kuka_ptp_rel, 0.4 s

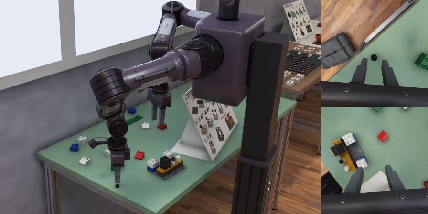R joints 96 10 -107 120 -71 -5 142, 298 15 176, 2 4 -100, 83 -55 -1, 45. L joints 81 63 -122 116 -54 -20 -10, 330 272 43, 0 0 -100, 54 -84 0, 29. Torso joints 800. Base. Camera -377 1435 917, 39 -83 -40, -90 -44 4

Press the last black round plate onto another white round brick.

R: PTP_REL {A1 0.46, A2 15.49, A3 -4.26, A4 -0.90, A5 3.44, A6 -2.13, A7 -3.71}
L: PTP_REL {A1 1.41, A2 -0.93, A3 -2.31, A4 -0.43, A5 1.24, A6 0.40, A7 -1.74}
SET_torso({t1 2.6})
